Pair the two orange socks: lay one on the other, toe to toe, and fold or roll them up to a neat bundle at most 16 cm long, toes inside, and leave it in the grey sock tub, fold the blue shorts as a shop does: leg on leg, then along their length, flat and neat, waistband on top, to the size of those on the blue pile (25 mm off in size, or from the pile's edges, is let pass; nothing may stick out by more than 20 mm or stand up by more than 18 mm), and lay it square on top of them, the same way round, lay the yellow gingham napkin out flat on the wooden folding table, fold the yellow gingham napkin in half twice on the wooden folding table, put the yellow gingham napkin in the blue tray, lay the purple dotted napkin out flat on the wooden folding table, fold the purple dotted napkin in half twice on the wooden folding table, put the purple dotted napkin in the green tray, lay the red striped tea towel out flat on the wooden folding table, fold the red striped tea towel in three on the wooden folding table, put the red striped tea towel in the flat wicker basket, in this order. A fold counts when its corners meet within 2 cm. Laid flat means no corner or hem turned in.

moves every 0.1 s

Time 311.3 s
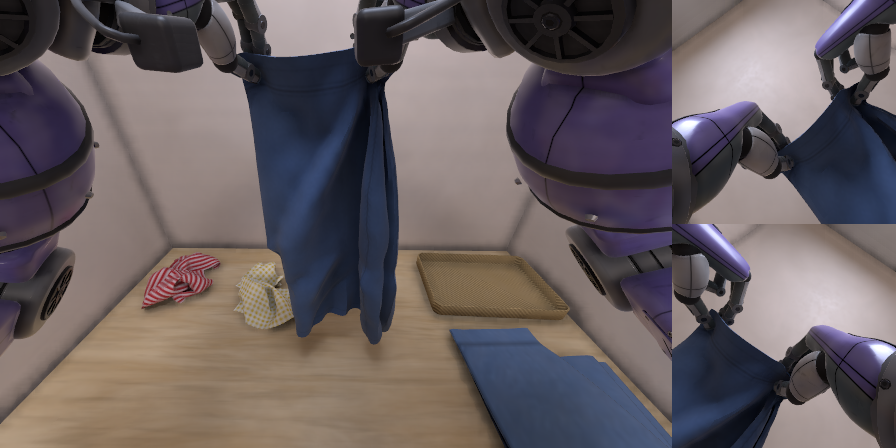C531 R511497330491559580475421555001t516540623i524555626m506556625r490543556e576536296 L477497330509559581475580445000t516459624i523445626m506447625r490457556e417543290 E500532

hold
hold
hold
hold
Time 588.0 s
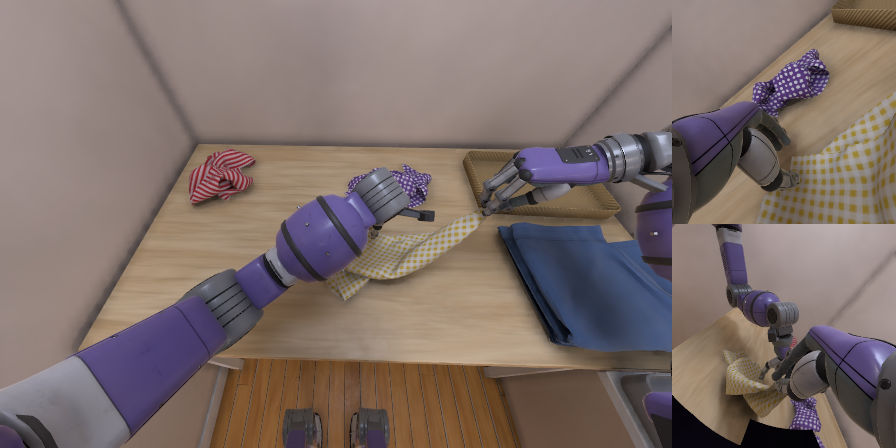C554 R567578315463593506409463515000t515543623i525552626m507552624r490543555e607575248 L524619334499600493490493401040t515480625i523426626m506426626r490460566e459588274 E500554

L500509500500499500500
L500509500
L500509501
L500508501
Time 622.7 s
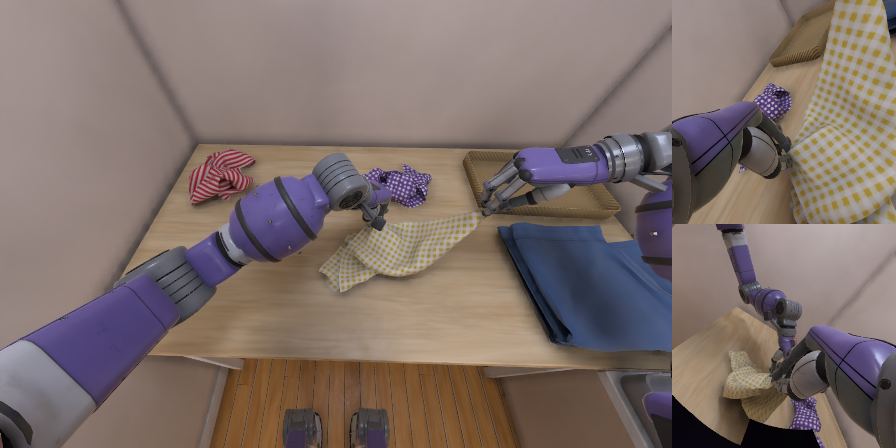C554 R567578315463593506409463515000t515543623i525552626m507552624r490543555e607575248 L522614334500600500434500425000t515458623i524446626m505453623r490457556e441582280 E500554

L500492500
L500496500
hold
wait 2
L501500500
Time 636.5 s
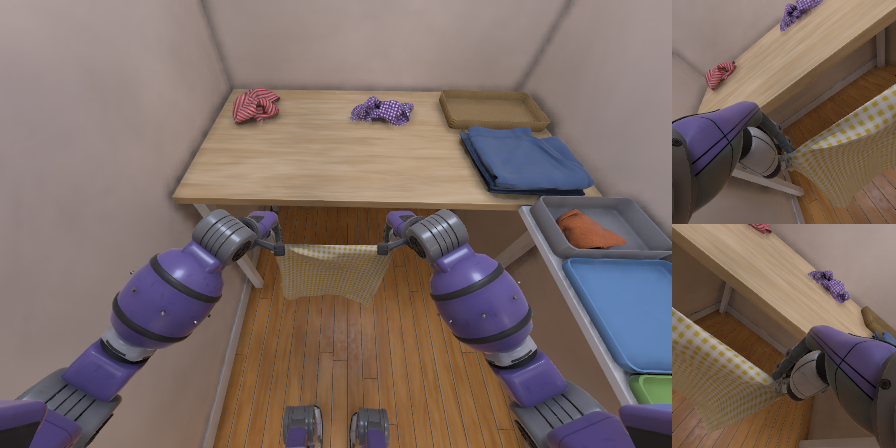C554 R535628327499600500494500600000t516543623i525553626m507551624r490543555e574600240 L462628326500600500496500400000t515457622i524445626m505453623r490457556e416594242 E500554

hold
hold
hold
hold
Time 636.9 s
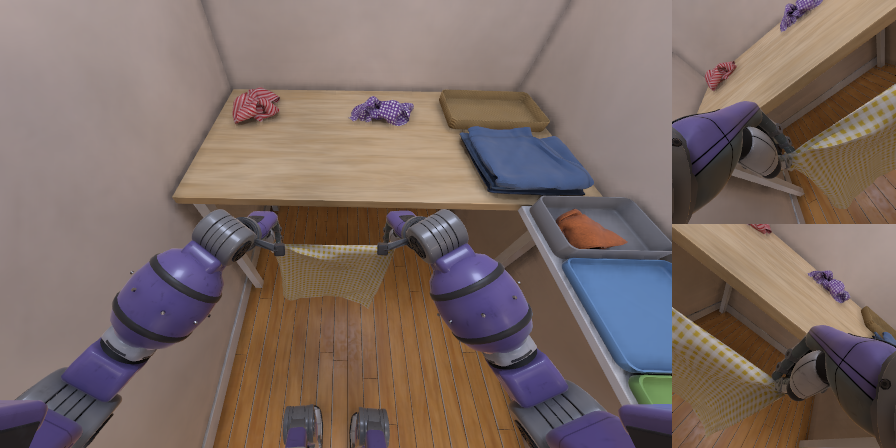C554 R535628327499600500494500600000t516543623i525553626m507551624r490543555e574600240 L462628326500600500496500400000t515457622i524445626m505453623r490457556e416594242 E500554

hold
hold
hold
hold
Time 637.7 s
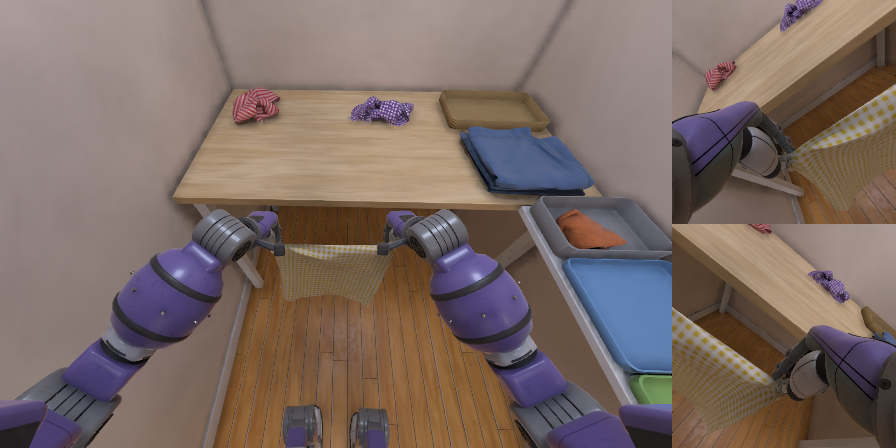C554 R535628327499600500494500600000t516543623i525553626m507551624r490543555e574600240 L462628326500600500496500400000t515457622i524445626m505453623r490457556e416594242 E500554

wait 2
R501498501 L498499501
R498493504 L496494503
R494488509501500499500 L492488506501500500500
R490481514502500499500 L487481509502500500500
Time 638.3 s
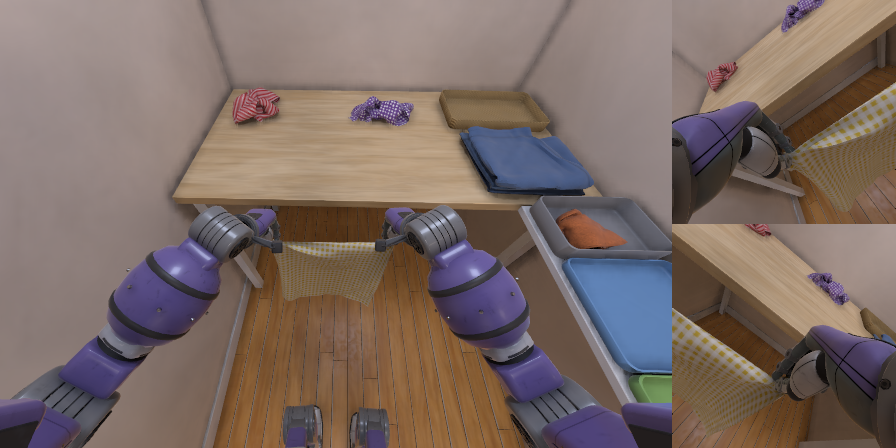C554 R533626328500600500494500600000t516543623i525553626m507551624r490543555e573600243 L460626327501600501495501400000t515457622i524445626m505453623r490457556e415593243 E500554

R486476518503500500500 L483476512503500500500
R486477521503500500500 L483476515
R487481524502500500500 L485480517502500500500
R490487528502500500500 L488487523
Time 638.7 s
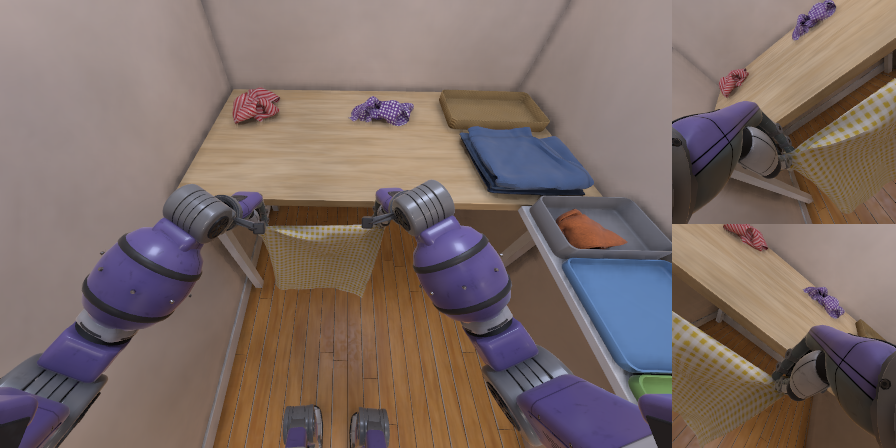C554 R527617337499600504494496600000t516543623i525553626m507551624r490543555e567598252 L454617333501600504495504400000t515457622i524445626m505453623r490457556e411590247 E500554

R492492531 L490494527e500493519
R495498534 L492499531501500500500e503494521
R496501536e492488526 L493502533e507495521
R496503537e499484529 L494502535e510495523
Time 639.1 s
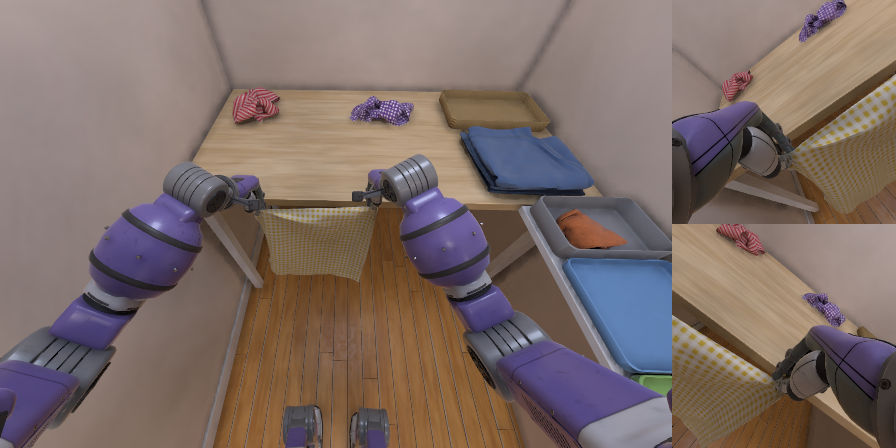C554 R524616351499600504493495600000t516543623i525553626m507551624r490543555e562595263 L451616345501600504495504400000t515457622i524445626m505453623r490457556e413587255 E500554

R496503538e499482530 L494502535m500504498e510494524
R497503538e496481528 L495503534
R497502536e498479528 L494502533
R498501530e502479524 L495501527
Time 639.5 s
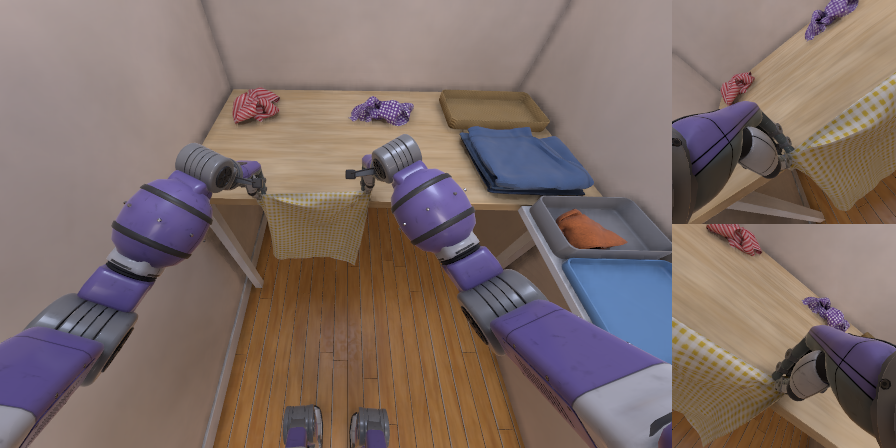C554 R521618366499600504493496600000t516543623i525553626m507551624r490543555e561586276 L449618359501600504495505400000t515457622i524445626m506453623r490457556e417584265 E500554

R500501521e503483518 L496502519
R501499512e503490510 L498500511
Re502497503
hold
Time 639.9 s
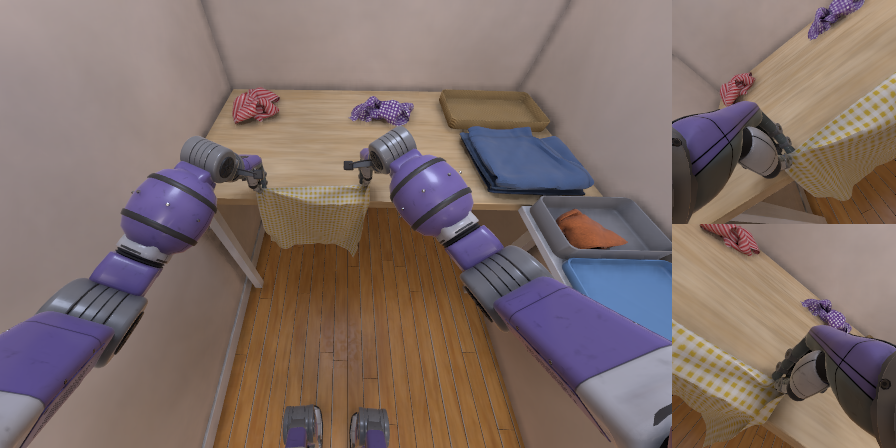C554 R521618371499600505493495600000t516543623i525553626m507551624r490543555e562582281 L448618364501600504495505400000t515457622i524445626m506453623r490457556e419583269 E500554

R501499501
L498499501
hold
hold
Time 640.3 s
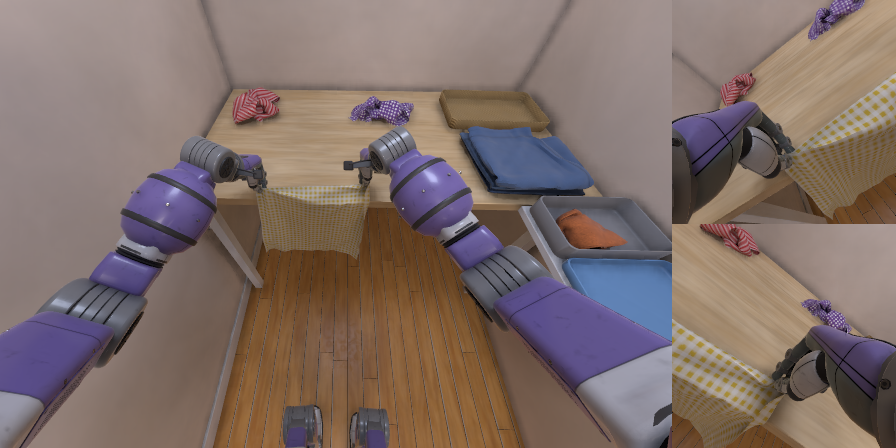C554 R521618372499600505493495600000t516543623i525553626m507551624r490543555e562582281 L448618365501600505495505400000t515457622i524445626m506453623r490457556e419583269 E500554

hold
hold
hold
hold
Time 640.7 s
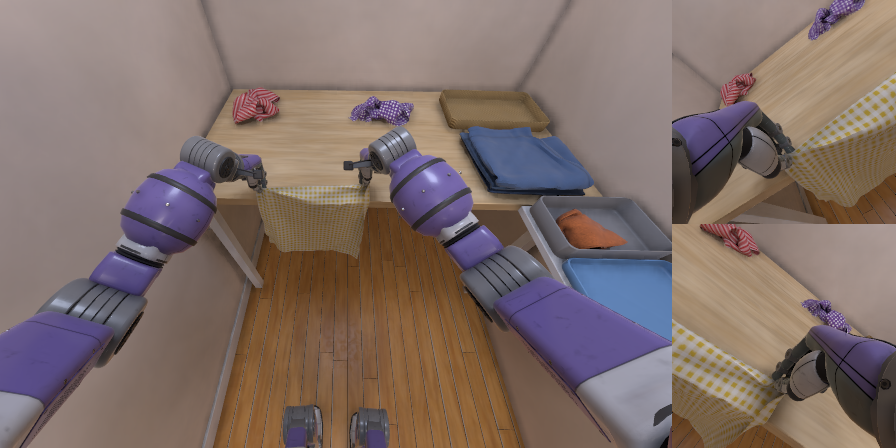C554 R521618372499600505493495600000t516543623i525553626m507551624r490543555e562582281 L448618365501600505495505400000t515457622i524445626m506453623r490457556e419583269 E500554

hold
hold
hold
hold
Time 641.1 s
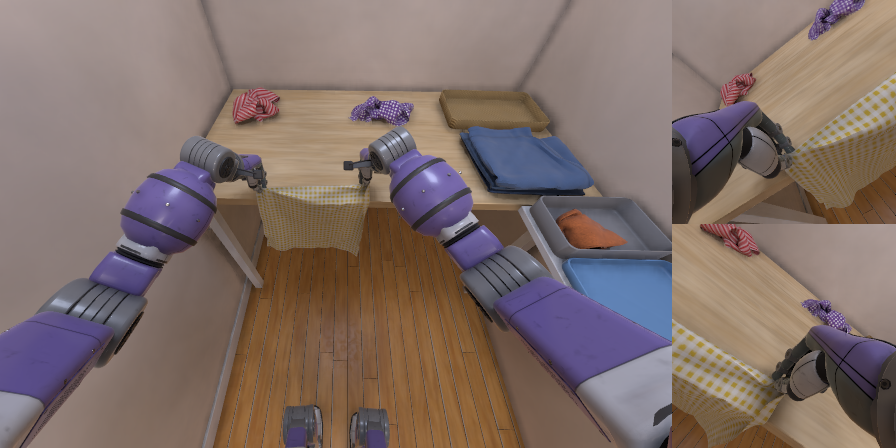C554 R521618372499600505493495600000t516543623i525553626m507551624r490543555e562582281 L448618365501600505495505400000t515457622i524445626m506453623r490457556e419583269 E500554

hold
hold
hold
hold
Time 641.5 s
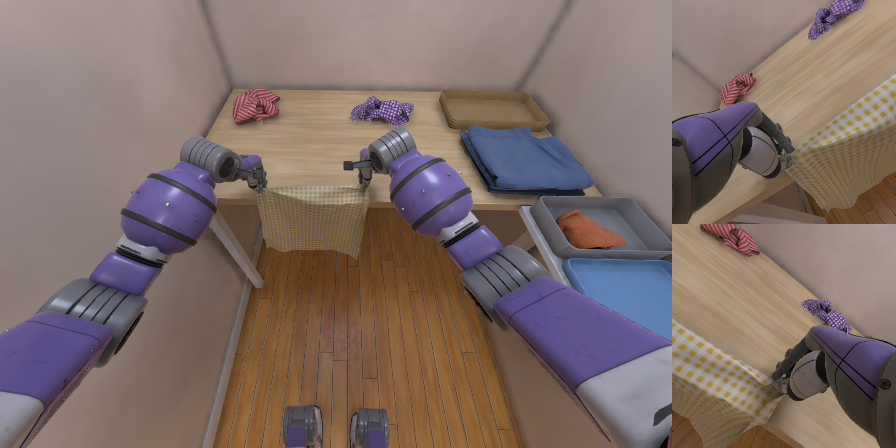C554 R521618372499600505493495600000t516543623i525553626m507551624r490543555e562582281 L448618365501600505495505400000t515457622i524445626m506453623r490457556e419583269 E500554

hold
hold
hold
hold
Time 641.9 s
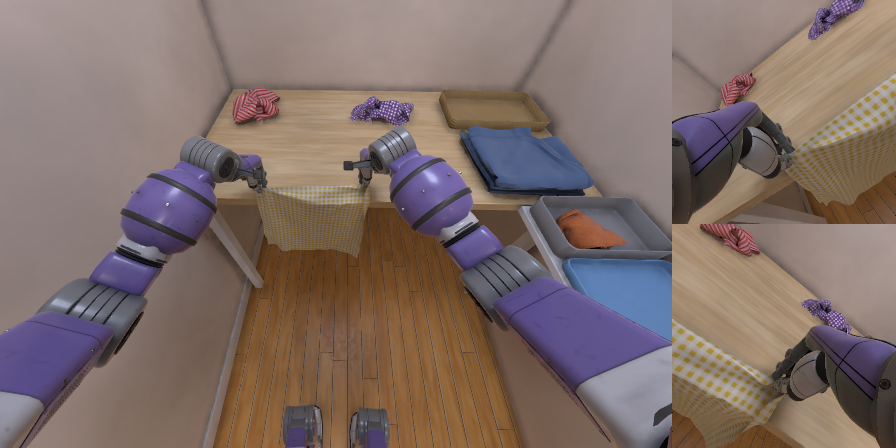C554 R521618372499600505493495600000t516543623i525553626m507551624r490543555e562582281 L448618365501600505495505400000t515457622i524445626m506453623r490457556e419583269 E500554

hold
hold
hold
hold
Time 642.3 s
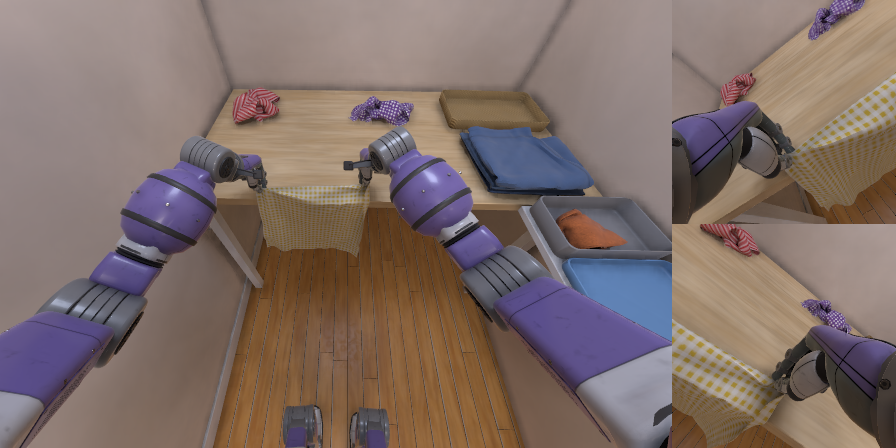C554 R521618372499600505493495600000t516543623i525553626m507551624r490543555e562582281 L448618365501600505495505400000t515457622i524445626m506453623r490457556e419583269 E500554

hold
hold
hold
hold
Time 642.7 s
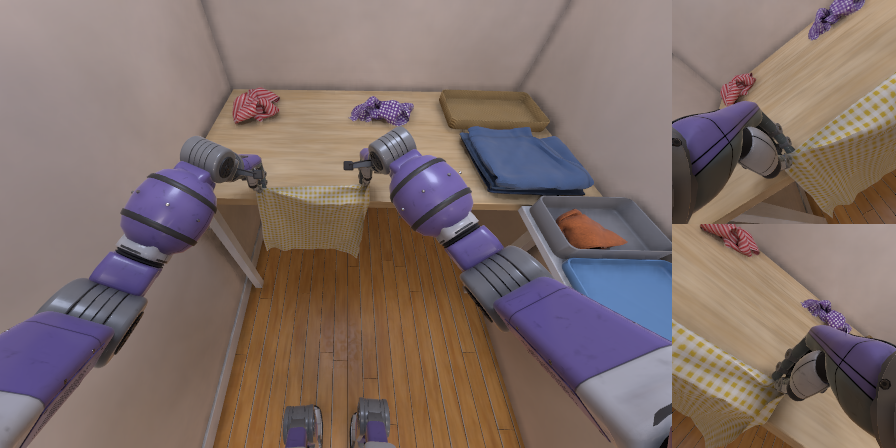C554 R521618372499600505493495600000t516543623i525553626m507551624r490543555e562582281 L448618365501600505495505400000t515457622i524445626m506453623r490457556e419583269 E500554

hold
B503500500
B510500500
B521501500
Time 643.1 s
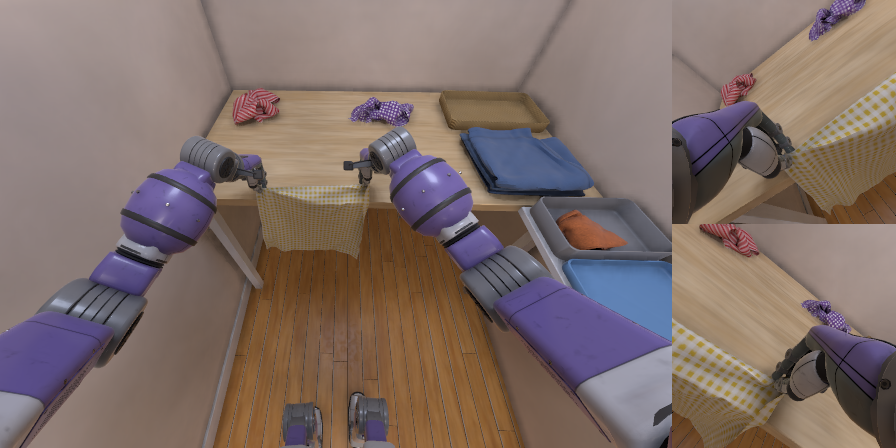C554 R521618372499600505493495600000t516543623i525553626m507551624r490543555e562582282 L448618365501600505495505400000t515457622i524445626m506453623r490457556e419583270 E500554

B533502500
B543502500
B552503500
B558503500
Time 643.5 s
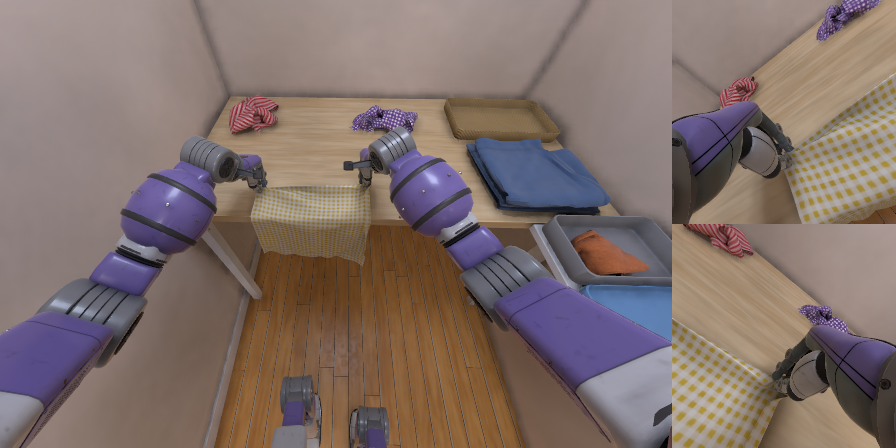C554 R521618372499600505493495600000t516543623i525553626m507551624r490543555e562582281 L448618365501600505495505400000t515457622i524445626m506453623r490457556e419583269 E500554

B563503500
B566503500
B565503500
B564503500
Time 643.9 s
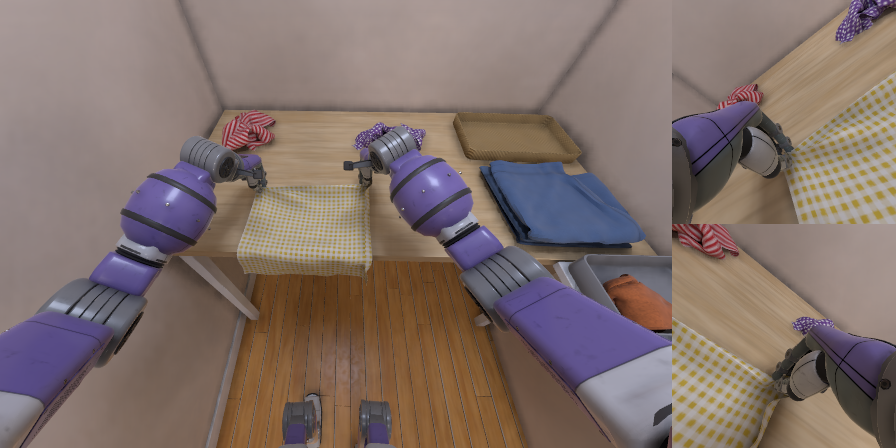C554 R521618372499600505493495600000t516543623i525553626m507551624r490543555e562582281 L448618364501600505495505400000t515457622i524445626m506453623r490457556e419583269 E500554

B560503500
B555503500
B546503500
B537502500
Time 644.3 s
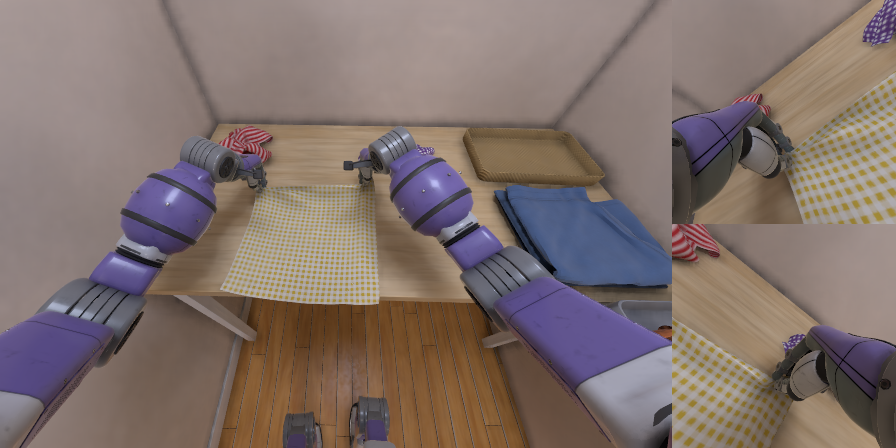C554 R521619371499600505493495600000t516543623i525553626m507551624r490543555e562582280 L448619364501600505495505400000t515457622i524445626m506453623r490457556e419583268 E500554

B526501500
B514500500
hold
hold
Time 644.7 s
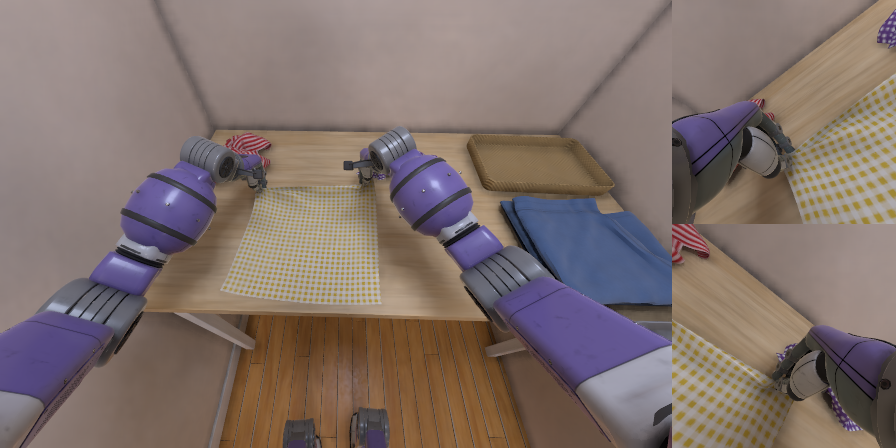C554 R521619371499600505493495600000t516543623i525553626m507551624r490543555e562582280 L448618364501600505495505400000t515457622i524445626m506453623r490457556e419583268 E500554

hold
hold
hold
hold
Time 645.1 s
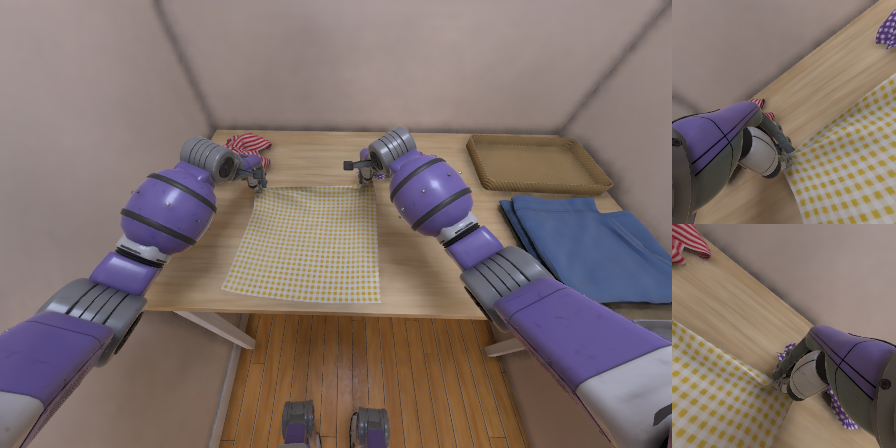C554 R521618372499600505493495600000t516543623i525553626m507551624r490543555e562582281 L448618365501600505495505400000t515457622i524445626m506453623r490457556e419583269 E500554

hold
R500502500 L500502500
R500505501499500500500 L500505500499500500500
R501507501 L499508501
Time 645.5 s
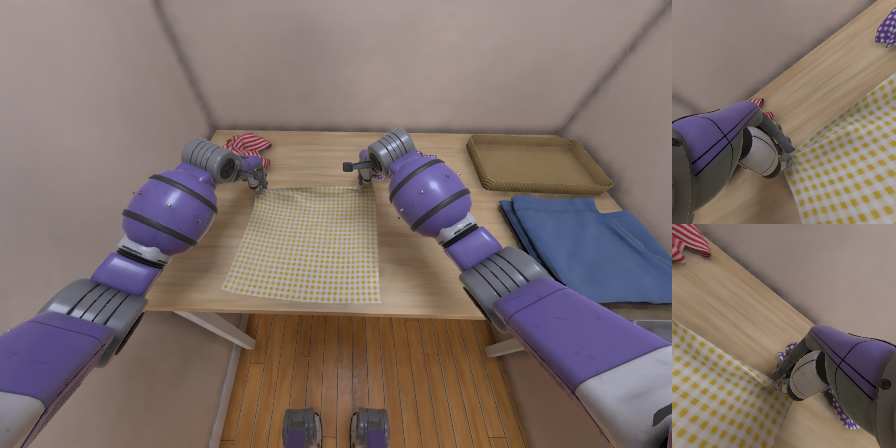C554 R521620372499600504493496600000t516543623i525553626m507551624r490543555e561582281 L448619364501600504495504400000t515457622i524445626m506453623r490457556e420583269 E500554

R501508501499500499500 L499509502499500500500
R502510501 L499510501499500501500
R502509502499501499500 L498510501499500501500
R502508501 L499508501
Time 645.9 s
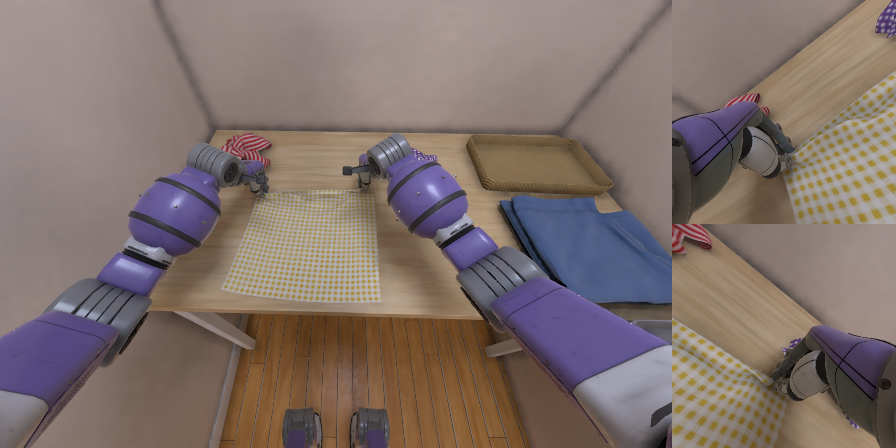C554 R521623372500600503494497600000t516543623i525553626m507551625r490543555e560582281 L448624365500600503495503400000t515457622i524445626m506453623r490457556e421584269 E500554

R501506501499500500500m499493496 L499506501499499500500
R501505500 L499505500
L499503500
hold
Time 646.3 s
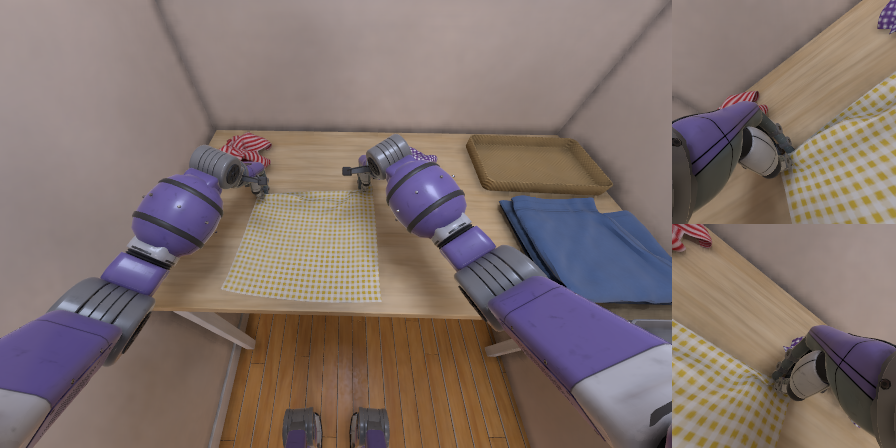C554 R521624372499600502494498600000t516543623i525554626m507552625r490543555e559582281 L448625365500600502496502400000t515457622i524445626m506453622r490457556e421584270 E500554

R502503500
R502503501 L499502501m500502499
R502503502t501508496i497493497m499498497r500499503 L499502504t501497498i499502498m501493502r500501502
R501503504t500493500i499505499m499508499r500499505 L499502509t500518502i500484501m501477504r500501505
R501502506t499483501i500515500m500515500r500496507 L499501511t500533503i500473500m501466504r500503509
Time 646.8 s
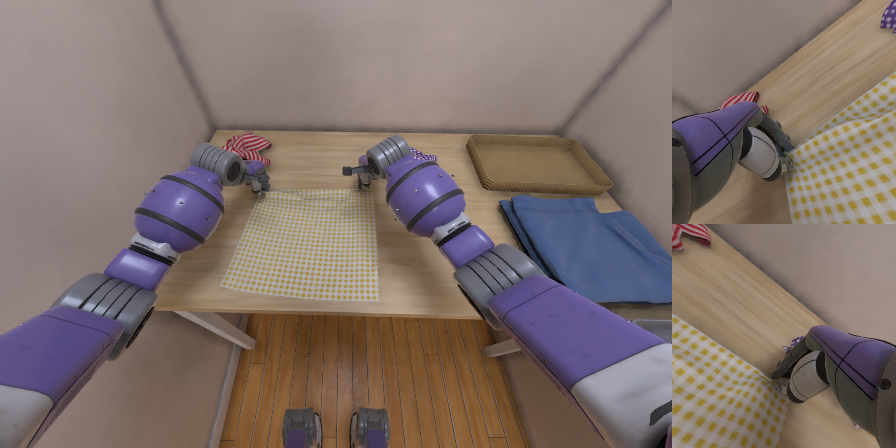C554 R521625373499600502494498600001t515540623i524556625m506557624r490542559e559581282 L447625368500600502496502400012t515465624i524437626m506440624r490458560e422583271 E500554

R501501507t500481502i499514499m500514501r500498507 L500501512t500532502i500474500m500471502
R500499506t500488502i500513500m500509501r500499505 L501501511t500520500i499478498m499477499r500501505
R500499505t500493501i499505500m500503500r500501503 L501501510t500512499i499490499m499489499
R500500503i500499500 L501501506t500508499i500499500m500498500
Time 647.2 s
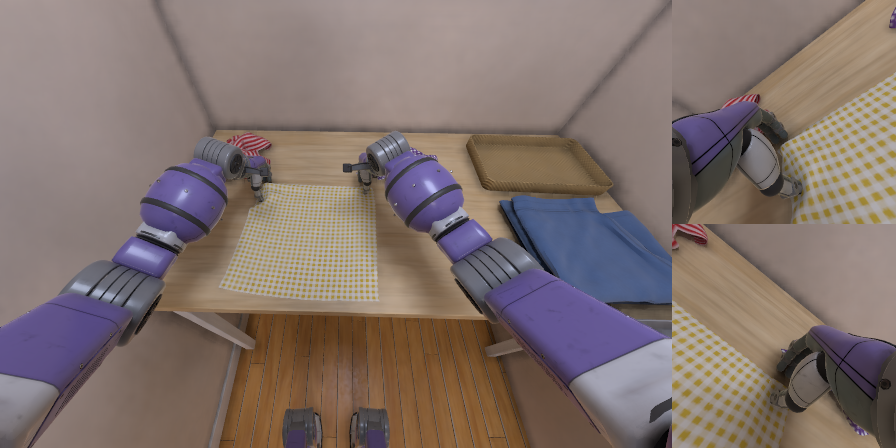C554 R521625375500600502494498600030t515525625i523571626m506569625r490540566e558580283 L448625372500600501496501400066t515492624i523412625m506412625r490460566e425581275 E500554

Ri500498500 Li500503501m501503501
Li500504500
Lt501501500i500502500m500502500
Lt501500500
Lt501499500
Rt500500499 Lt501498500
R501501499 L501501500t501498500
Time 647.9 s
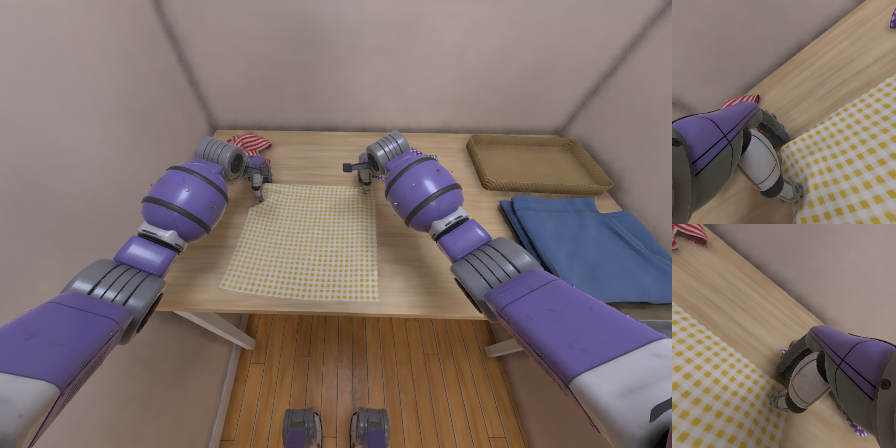C554 R521625375500600502494498600030t515524624i524569625m506569625r490540566e558580283 L448625372500600502496502400064t515494624i524416625m506415625r490460566e425581275 E500554

Rt500501500 Lt501497501
Lt501497501
Lt501497501
Rt500501500 Lt501496500
hold
R500499500 L500499501t501496500
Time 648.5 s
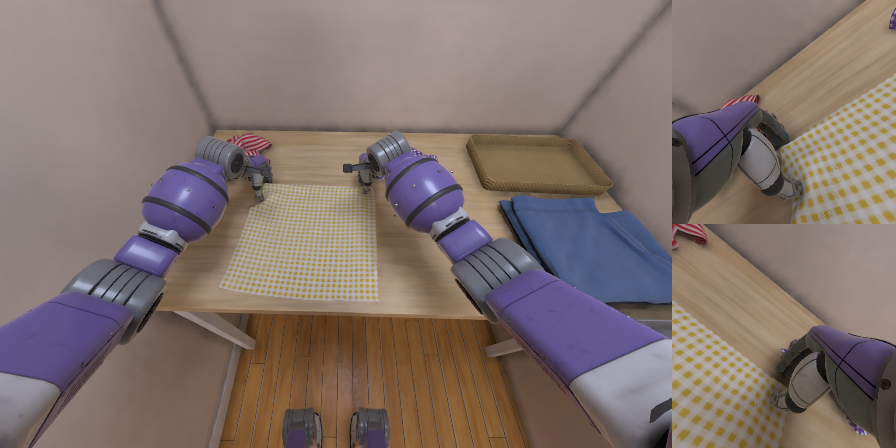C554 R521625375500600502494498600028t515525624i524569625m506569625r490540566e558580283 L448625372500600501496501400061t515491624i524416625m506415625r490460566e425581275 E500554

R500495500501500500500 L500495501501500500500
R500488499 L499489501502500500500
R500482497502500500500 L499483500502500500500t500501500
R500480496502500500500 L499480500502500500500
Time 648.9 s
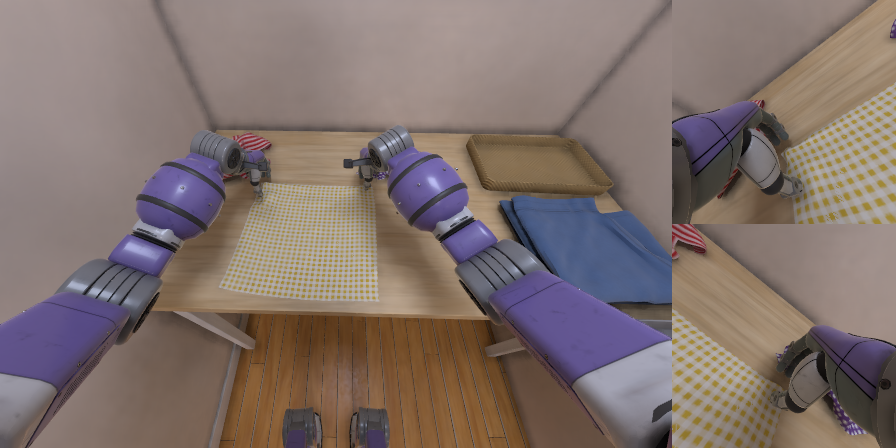C554 R521619374500600504494496600028t515525624i524569625m506569625r490540566e560580283 L448620372500600504496504400059t515489624i524416625m506416625r490460566e424581275 E500554

R500481496502500500500 L499480501503500500500
R500482498502500500500 L499482501
R500486498502500500500 L500486501502500500500
R500491499 L500492501
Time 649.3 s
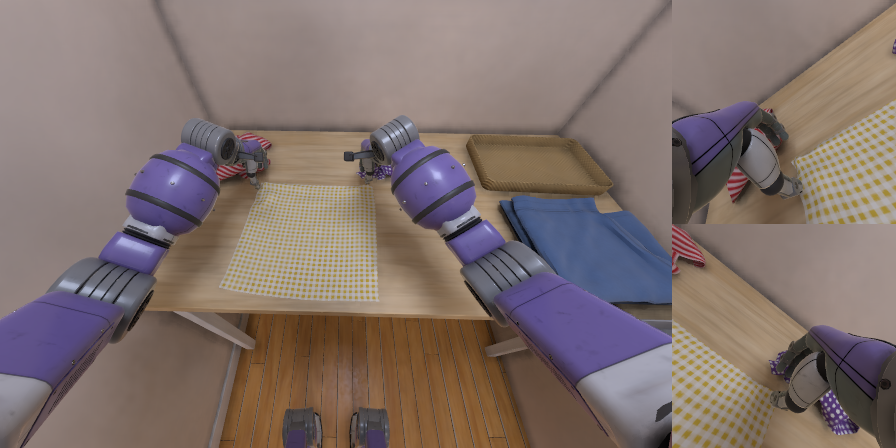C554 R521612373500600507494493600028t515525624i524569625m506569625r490540566e561580282 L448613373500600507496507400060t515490624i524416625m506416625r490460566e422580275 E500554

L500497500
R500499500
hold
hold
L500502502500503500500t500494500i500506500m500506500
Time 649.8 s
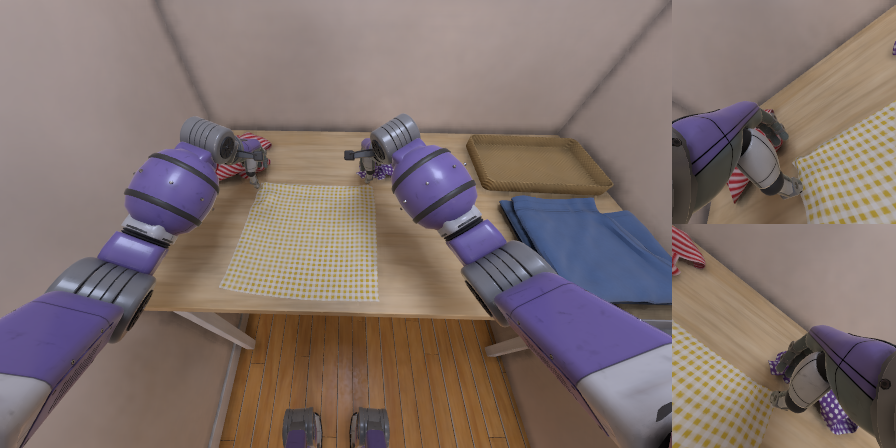C554 R521612373499600507494493600028t515525624i524569625m506569625r490540566e562580282 L448612373500600507496507400059t515490624i524416625m506416625r490460566e422579275 E500554

L500503504501507499500t500489500i500511500m500511500
L500505506502511499500t500488500i500512500m500512500
L500506507503514499500t500490500i500512500m500512500
L501507507503515499500t500490500i500505500m500507500
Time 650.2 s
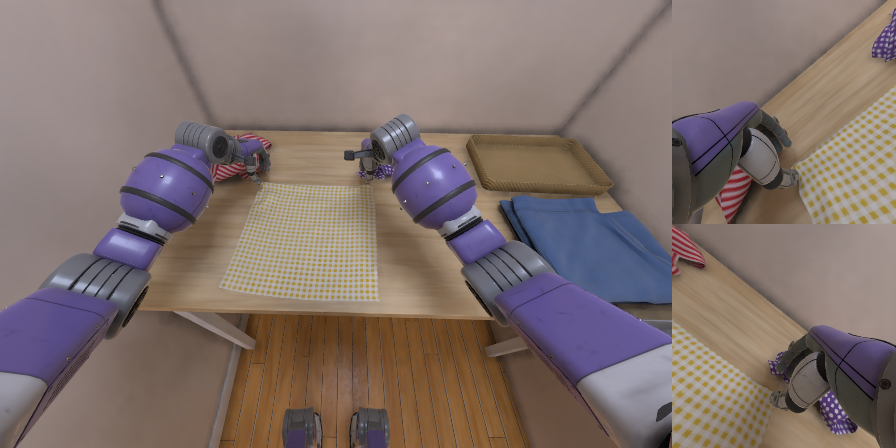C554 R521612373500600507494493600028t515525624i524569625m506569625r490540566e562580282 L448615375503599510478510403031t516476625i524431625m506431625r490460566e421578276 E500554

L500507507503515499500t499497500i500505500m500505500
L500507508503514499500t500496500i500504500m500504500
L500507508502514499500t500498499i500502499m500502499
L501507508502515499500t501491498i499505499m500505499r500500498
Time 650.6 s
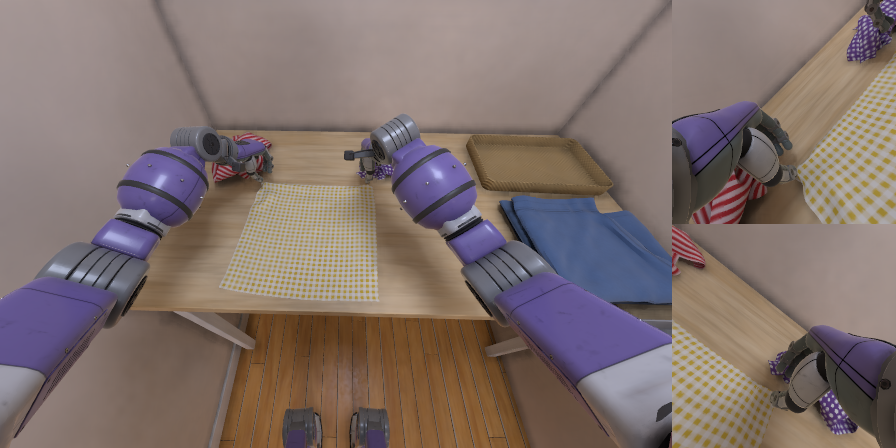C554 R521612373500600507494493600028t515525624i524569625m506569625r490540566e562580282 L448618379507599512458514410021t515471624i524435625m506435625r490460566e421575279 E500554

L500506507503515499500t500498500i500501500m500501500r500500499
L500506506503512499500t500494499i500503500m500503500r500500499
L500504504502508499500t499503501i500499501m500498501r500500501
L500502502501504500500
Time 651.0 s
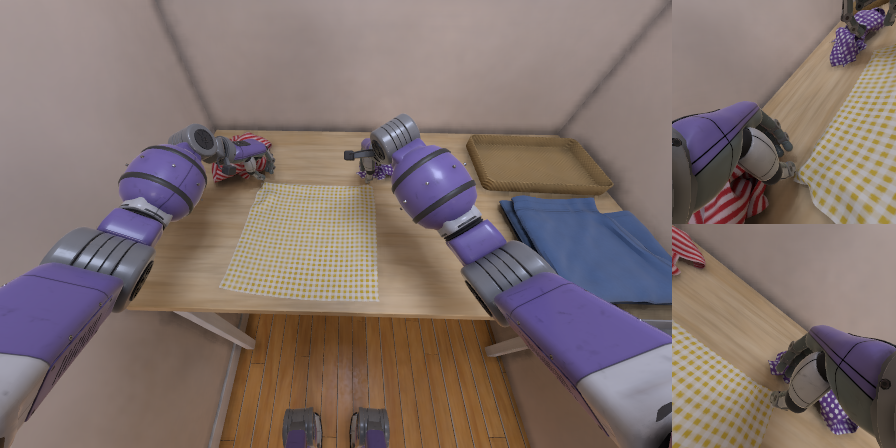C554 R521612373500600507494493600028t515525624i524569625m506569625r490540566e562580282 L448620381510598515445518418016t515468624i523437625m506437625r490460566e424572282 E500554

hold
hold
hold
L500504500
L500507501
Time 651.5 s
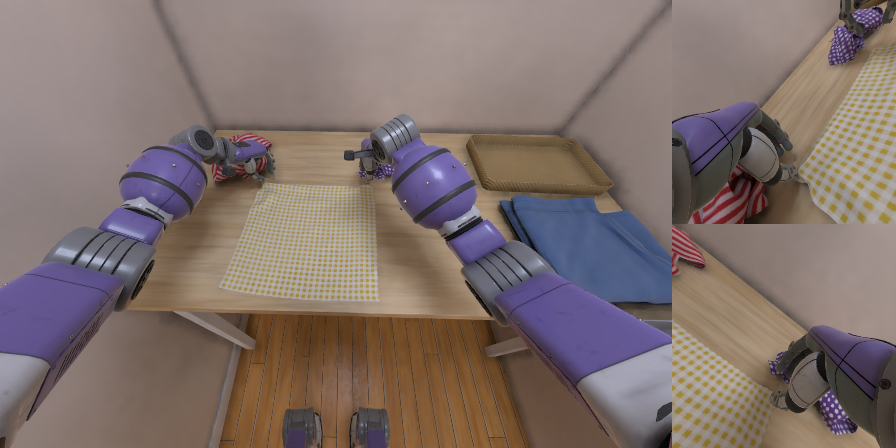C554 R521612373499600507494493600028t515525624i524569625m506569625r490540566e562580282 L448621381510598514445517419020t515470624i523436626m506436626r490460566e424572283 E500554

L500509501
L500508501
L500509501
L499508501
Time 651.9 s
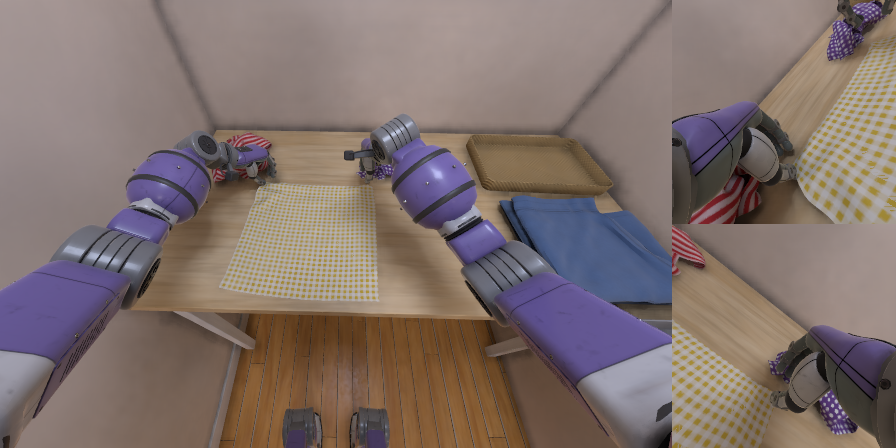C554 R521612373500600507494493600028t515525624i524569625m506569625r490540566e562580282 L448624382510598515445518419019t515470624i523436626m506436626r490460566e426572284 E500554

L497505503
L496506505
L495506507t499502501
L494505507t499503501
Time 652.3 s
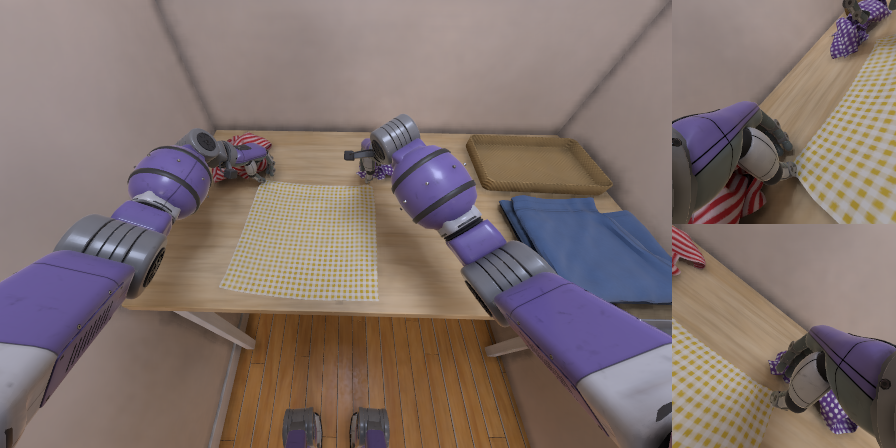C554 R521612373500600507494493600028t515525624i524569625m506569625r490540566e562580282 L447625384510598515445518419017t517467624i523436626m506436626r490460566e428570286 E500554

L493505507t498505501
L494505507t497506501
hold
Lt496507501
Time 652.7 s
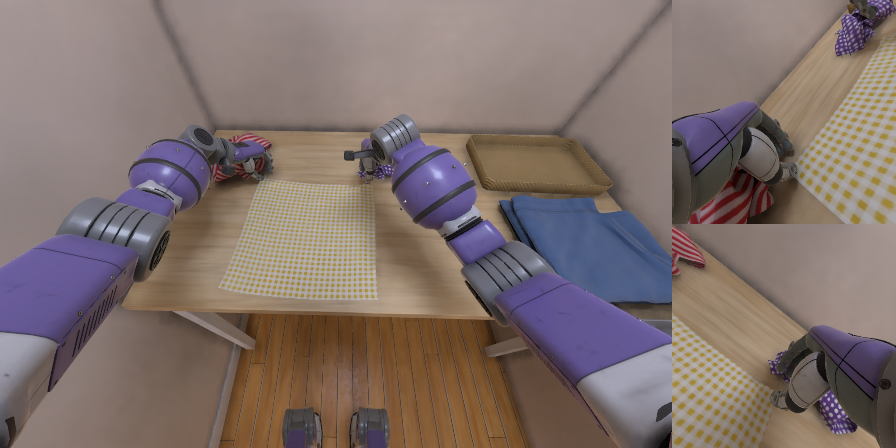C554 R521612373499600507494493600028t515525624i524569625m506569625r490540566e562580282 L445624387510598515445518419018t516469624i523436626m506436626r490460566e430566290 E500554

hold
Lt496507501
hold
L499501498t496507502
L500496497
L501489496t497506501
